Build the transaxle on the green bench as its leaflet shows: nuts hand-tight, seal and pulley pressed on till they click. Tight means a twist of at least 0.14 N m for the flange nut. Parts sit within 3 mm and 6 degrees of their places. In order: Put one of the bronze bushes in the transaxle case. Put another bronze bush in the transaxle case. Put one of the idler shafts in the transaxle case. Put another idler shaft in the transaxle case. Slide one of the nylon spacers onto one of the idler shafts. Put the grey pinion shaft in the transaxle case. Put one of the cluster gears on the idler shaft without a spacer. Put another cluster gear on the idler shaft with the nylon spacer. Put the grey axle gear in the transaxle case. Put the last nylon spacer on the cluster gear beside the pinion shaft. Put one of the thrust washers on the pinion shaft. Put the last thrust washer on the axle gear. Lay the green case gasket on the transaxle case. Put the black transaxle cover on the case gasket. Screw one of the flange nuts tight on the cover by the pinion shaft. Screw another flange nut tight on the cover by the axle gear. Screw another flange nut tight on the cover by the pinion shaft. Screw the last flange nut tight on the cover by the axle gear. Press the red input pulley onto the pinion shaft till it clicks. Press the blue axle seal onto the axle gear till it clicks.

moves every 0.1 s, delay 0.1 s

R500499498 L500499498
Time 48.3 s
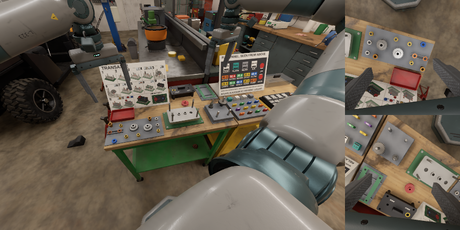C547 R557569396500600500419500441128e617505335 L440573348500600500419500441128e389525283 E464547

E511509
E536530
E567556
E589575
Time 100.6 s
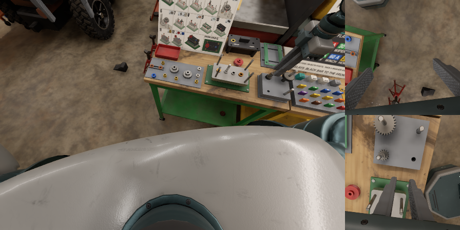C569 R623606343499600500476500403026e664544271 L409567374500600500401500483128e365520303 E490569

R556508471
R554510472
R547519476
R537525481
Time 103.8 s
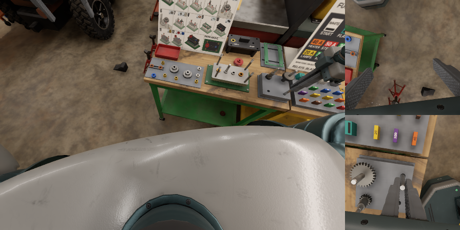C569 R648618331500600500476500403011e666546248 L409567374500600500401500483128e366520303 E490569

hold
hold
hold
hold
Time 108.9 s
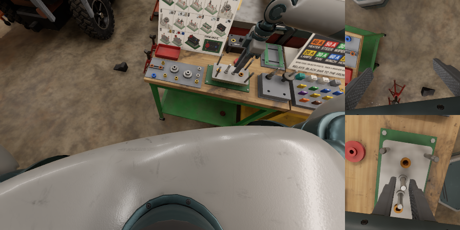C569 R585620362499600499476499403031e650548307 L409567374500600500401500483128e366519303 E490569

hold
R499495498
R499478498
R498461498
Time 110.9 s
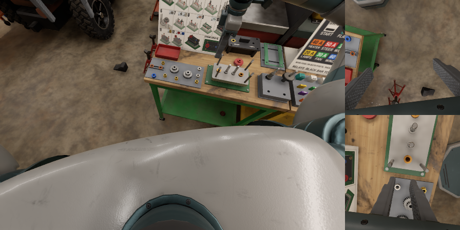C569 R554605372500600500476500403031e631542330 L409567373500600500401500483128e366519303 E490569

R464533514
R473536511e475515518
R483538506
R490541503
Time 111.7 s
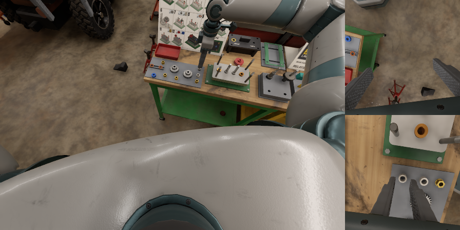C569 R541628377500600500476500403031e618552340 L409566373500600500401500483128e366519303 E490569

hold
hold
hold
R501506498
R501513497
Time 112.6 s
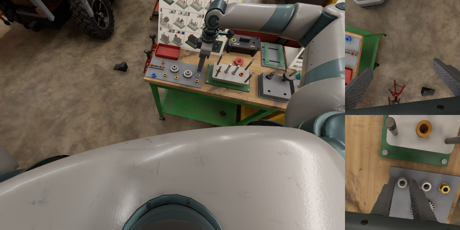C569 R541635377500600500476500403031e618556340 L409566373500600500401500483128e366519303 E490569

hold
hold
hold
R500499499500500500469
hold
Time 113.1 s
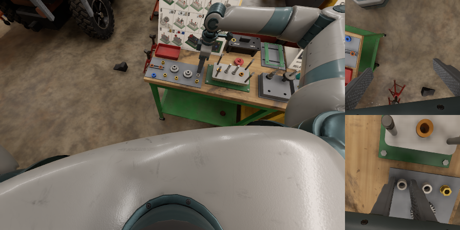C569 R541636377500600500476500403031e618557340 L409566373500600500401500483128e366519303 E490569

hold
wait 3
R500476499
R500455498
R502443497e502471501
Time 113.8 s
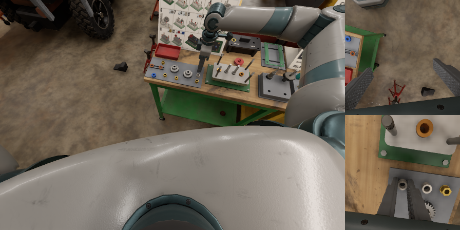C569 R541633377499600500476500403019e618555340 L409567373500600500401500483128e366519302 E490569

R504448495
R505456494
R507461492
R514465490
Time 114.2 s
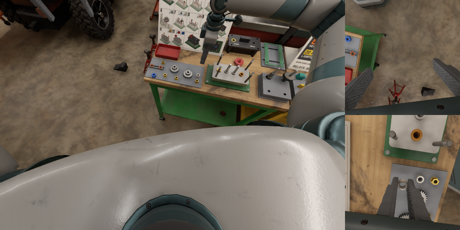C569 R542619376499600500476500403019e620548339 L409567373500600500401500483128e366519303 E490569

R523468488
R529471487
R534474485
R544482483
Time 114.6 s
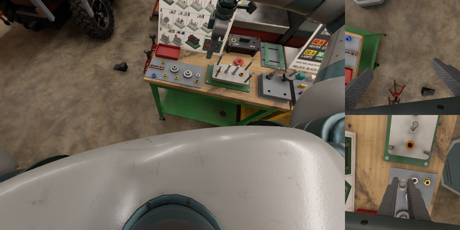C569 R549607372499600500476500403019e627543333 L409567373500600500401500483128e366519303 E490569

R555491482
R565498480e543500455
R568501480
R562505483
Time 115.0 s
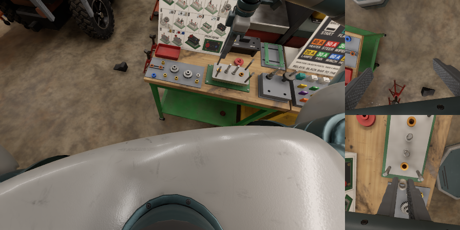C569 R567604367499600500476500403019e642542319 L409566373500600500401500483128e366519303 E490569

R551510486
R534512490
R519511494
R509509496
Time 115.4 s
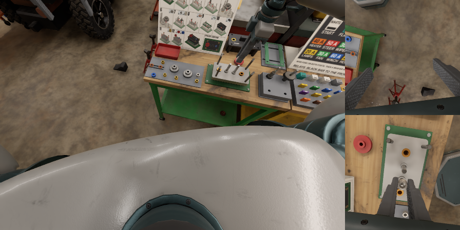C569 R582606363499600500476500403019e649543309 L409566374500600500401500483128e366519303 E490569

R505508497
hold
R502502498
hold
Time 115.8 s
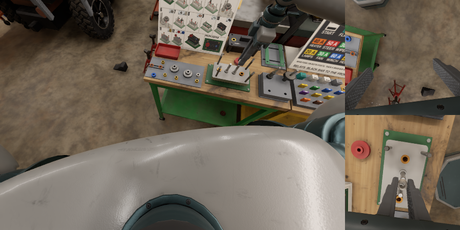C569 R585609362500600500476500403019e650544307 L409566374500600500401500483128e366519303 E490569

hold
R499499499
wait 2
R500503498
R500507498
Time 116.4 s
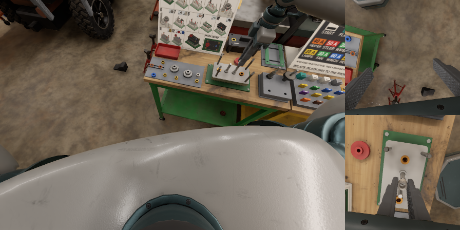C569 R585609362499600500476500403019e650544307 L409566374500600500401500483128e366519303 E490569

R501510498
R500509499
R500508499
R500506499
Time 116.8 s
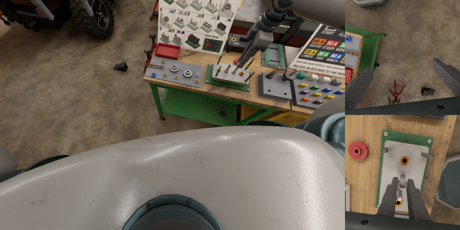C569 R585613362500600500476500403019e650545307 L409566374500600500401500483128e366519303 E490569

R500504499
hold
hold
hold
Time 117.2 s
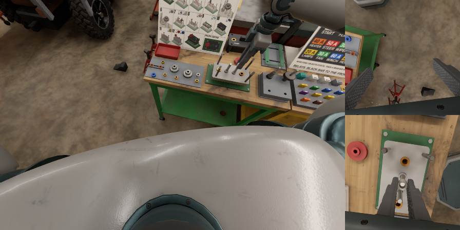C569 R585614362499600500476500403019e650546306 L409566374500600500401500483128e366519303 E490569

R499504499
R499509499
R499514499
R500515499
R500515499
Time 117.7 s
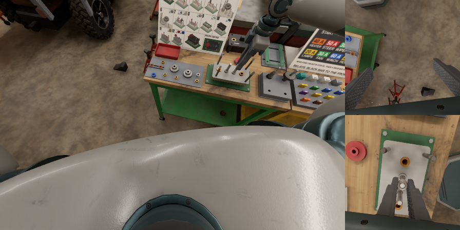C569 R585617362500600500476500403019e650547307 L409566374500600500401500483128e366519303 E490569

R500515498
R500516498
R500515498
R500510499
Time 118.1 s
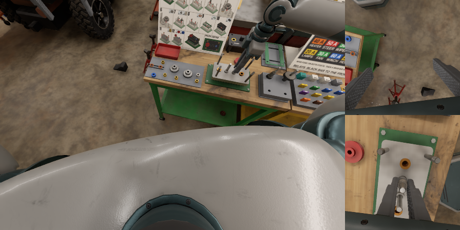C569 R585623362500600500476500403019e650549307 L409566374500600500401500483128e366519303 E490569

R500505499
hold
hold
hold
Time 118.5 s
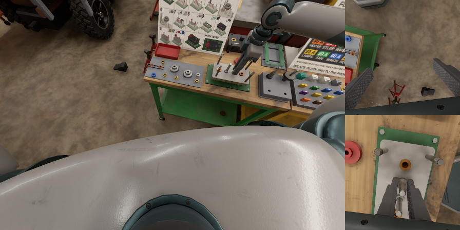C569 R585624362499600500476500403019e650549307 L409566374500600500401500483128e366519303 E490569

R500500499500500500515
R500500499500500500514
hold
R499496499
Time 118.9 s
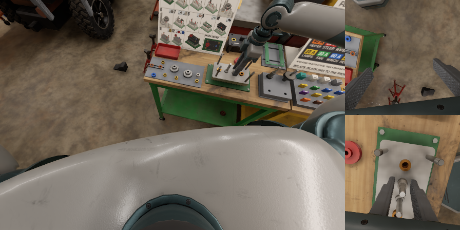C569 R585625361499600500476500403033e650549306 L409566374500600500401500483128e366519303 E490569

R499484499
R499471499
R499460499
R500456499
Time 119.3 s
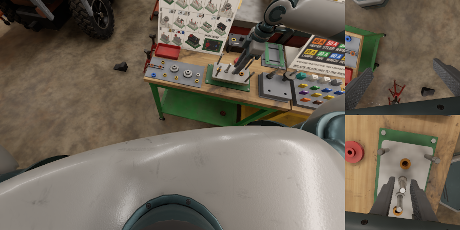C569 R585620361499600500476500403033e650548306 L409566374500600500401500483128e366519303 E490569

R509455497
R517458496
R517470496
hold
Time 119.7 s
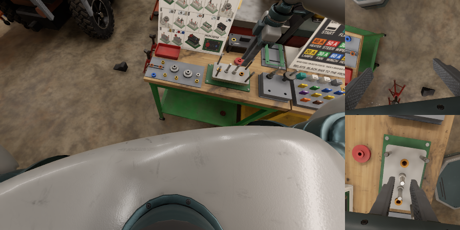C569 R589606361499600500476500403033e652545304 L409566374500600500401500483128e366519303 E490569

hold
R500498499
hold
hold
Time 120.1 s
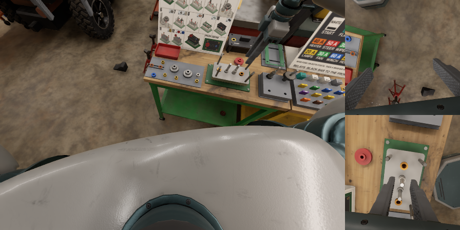C569 R590603361499600500476500403033e653544303 L409566374500600500401500483128e366519303 E490569

R521497497
R542496495
R560495494
R564495493
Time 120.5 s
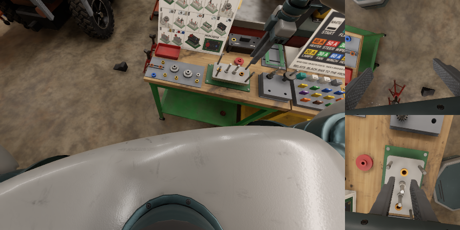C569 R598603360499600500476500403033e655544299 L409566373500600500401500483128e366519303 E490569

R564497494
R562501494
R561504494
R558505494
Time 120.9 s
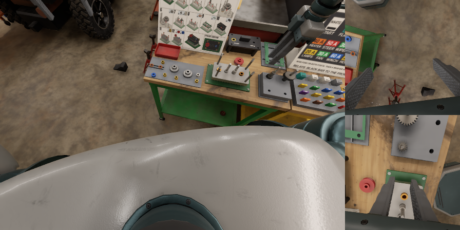C569 R618602359499600500476499403033e660544286 L409566374500600500401500483128e366519303 E490569

R544507495
R528509496
R514511497
R508511498
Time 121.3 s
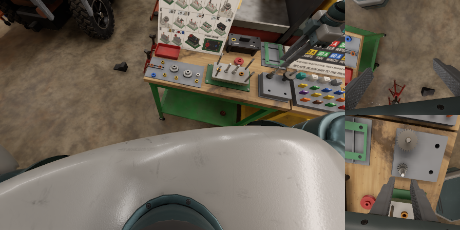C569 R632605357499600500476499403033e662545278 L409566374500600500401500483128e366519303 E490569

R504508498
hold
hold
R500499499
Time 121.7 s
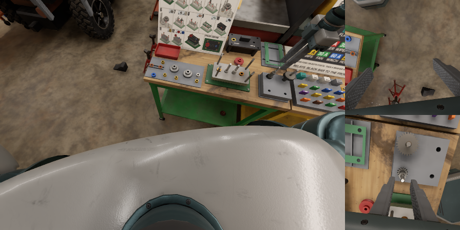C569 R634608357499600500476500403033e663545277 L409566374500600500401500483128e366519303 E490569

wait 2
R499511499
R499523500
R499532499
R499534500
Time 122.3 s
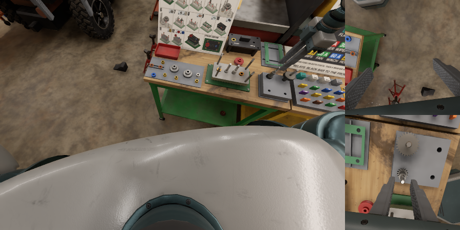C569 R634613357499600500476499403033e663545277 L409566374500600500401500483128e366519303 E490569

R499534499
R500533498
R500523498
hold
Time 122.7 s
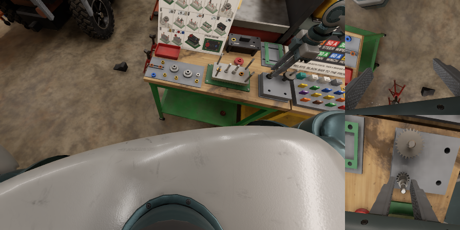C569 R634624357499600499476499403033e662546277 L409566374500600500401500483128e366519303 E490569

hold
hold
hold
hold
R499499499500500500467
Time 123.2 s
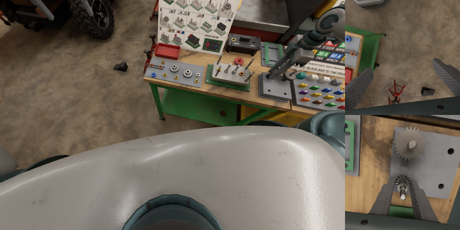C569 R634626357499600500476500403033e663546277 L409566374500600500401500483128e366519303 E490569

hold
hold
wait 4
R499492499
R499485499
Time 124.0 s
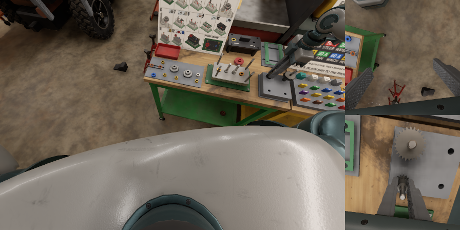C569 R634626357499600500476500403019e662546277 L409566374500600500401500483128e366519303 E490569

R499476499
R499470499
R500466498
R500466498
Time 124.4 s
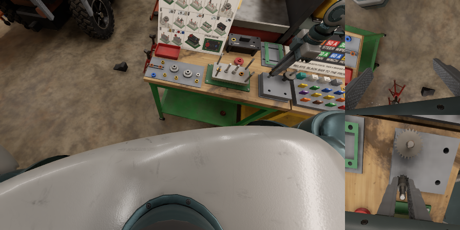C569 R634619357499600500476500403019e663546277 L409566374500600500401500483128e366519303 E490569

R500475498
hold
hold
hold
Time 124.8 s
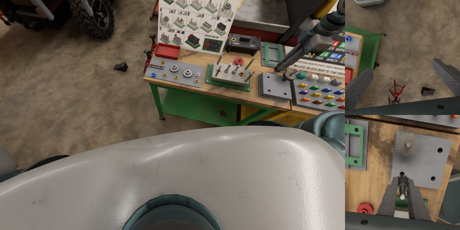C569 R634612357499600500476499403019e663545276 L409566374500600500401500483128e366519303 E490569

hold
R493487499
R486477498
R480468498
R477467497
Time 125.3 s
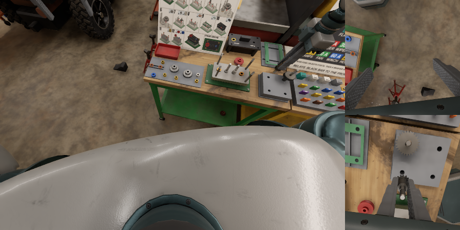C569 R632608357499600500476500403019e662545277 L409566374500600500401500483128e366519303 E490569

R469469499
R460473500
R452477500
R448480501
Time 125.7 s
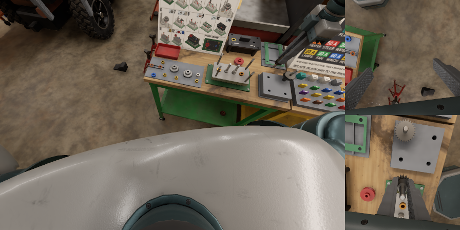C569 R624600357499600500476500403019e661544281 L409566374500600500401500483128e366519303 E490569

R445486503500500500500
R444493506e483499540
R443497509
R443499509
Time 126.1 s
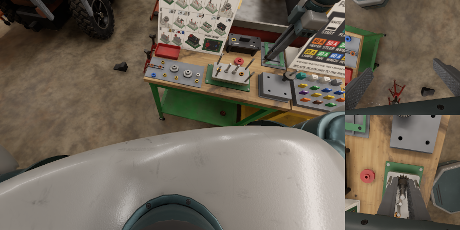C569 R607595358500600500476500403019e658544292 L409566374500600500401500483128e366519303 E490569

R442500510e476499545 Le502501502
R442500509
R442500510
R443502509
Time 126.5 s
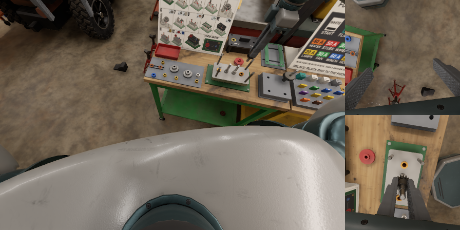C569 R588596362500600500476500403019e651544306 L409566374500600500401500483128e366519303 E490569

R446511510
R451520511
R464527508
R477528505
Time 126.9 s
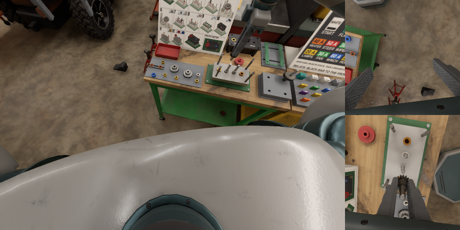C569 R571599365500600500476500403019e641545320 L409566373500600500401500483128e366519303 E490569

R490525501
R497522499
R499520499e500506500
R500518499
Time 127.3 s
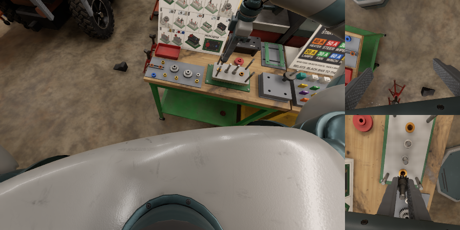C569 R565608367500600500476500403019e638549323 L409566373500600500401500483128e366519303 E490569

R499512500
hold
R500501499
hold
